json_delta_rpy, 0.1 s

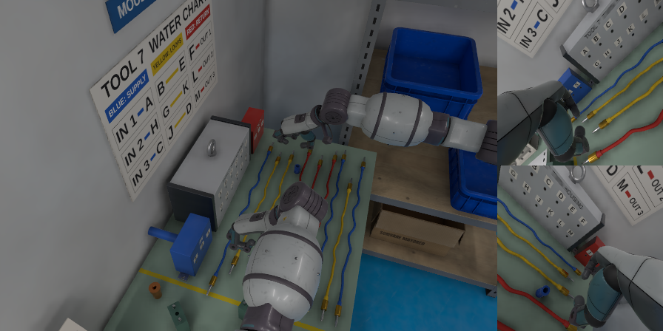R 775 -412 71, 8 -23 -97, 94 34 0, 24, tips 24 27 134, 25 89 135, 8 54 93. L 630 23 79, -9 25 -97, -94 -33 0, 12, tips 24 -35 133, 26 -80 135, 8 -54 92. Base. Camera 317 416 961, 43 -53 -73, -78 -62 0

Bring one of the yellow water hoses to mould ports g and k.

{"right": {"position": {"x": 0.3, "y": 0.0, "z": -0.3}}, "left": {"position": {"x": 0.2, "y": -0.3, "z": -0.7}}}
